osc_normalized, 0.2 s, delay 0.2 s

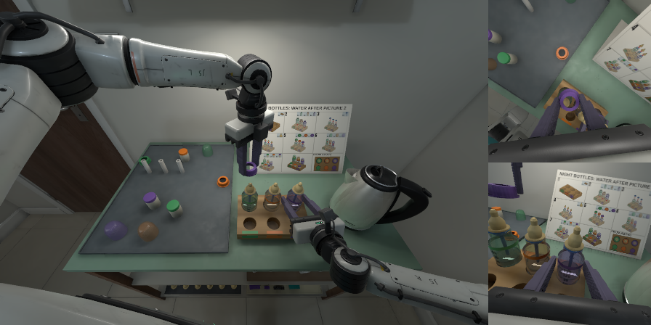R 496 -87 72, 85 31 -42, 34 -94 0, 63. L 499 75 200, -1 0 -100, 83 -55 -1, 45. Base. Head 12 44. Camera 150 17 557, 70 15 -69, 21 -98 0

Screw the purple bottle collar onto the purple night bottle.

[0.000, 0.000, 0.000, 0.000, 0.000, 0.000, 0.01, -0.004, -0.288, -0.012, -0.003, 0.003, 0.071, 0.34, 0.000, 0.000, 0.000, 0.000, 0.000]
